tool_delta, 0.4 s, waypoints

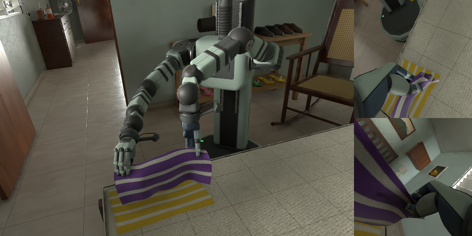R -185 484 585, -3 73 -69, -6 -69 -72, 0, tips 12 27 104, 18 41 105, 3 39 106, -11 40 103. L 35 484 656, 6 73 -68, 5 -68 -73, 1, tips 13 -29 106, 18 -44 106, 3 -41 106, -12 -41 103. Camera 636, -3 47 88, 100 7 0

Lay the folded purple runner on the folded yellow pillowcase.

R472466538494498501499t506540476i497475485m503486491r501498499 L476463536493498501499t506455471i497528484m502514491r501502499
